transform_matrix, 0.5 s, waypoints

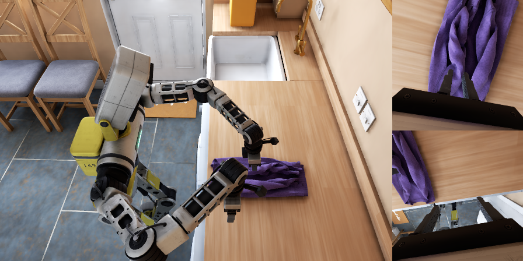R 441 -237 1129, 0 2 -100, 4 -100 -2, 88. L 560 18 972, 14 0 -99, -1 -100 0, 22. Base. Camera 387 -644 1998, -6 64 -77, 100 4 -4
right matrix: 0.999 0.036 -0.004 0.441 0.036 -0.999 0.017 -0.237 -0.004 -0.018 -1.000 1.129; gripper: 0.088
left matrix: 0.991 -0.007 0.136 0.560 -0.007 -1.000 -0.001 0.018 0.136 0.000 -0.991 0.972; gripper: 0.022
base: 0.000 0.000 0.000

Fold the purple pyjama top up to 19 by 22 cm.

right matrix: 0.929 -0.367 -0.049 0.422 -0.366 -0.930 0.037 -0.212 -0.059 -0.017 -0.998 1.099; gripper: 0.071
left matrix: 0.937 -0.320 0.141 0.529 -0.316 -0.947 -0.050 0.037 0.150 0.002 -0.989 1.015; gripper: 0.030
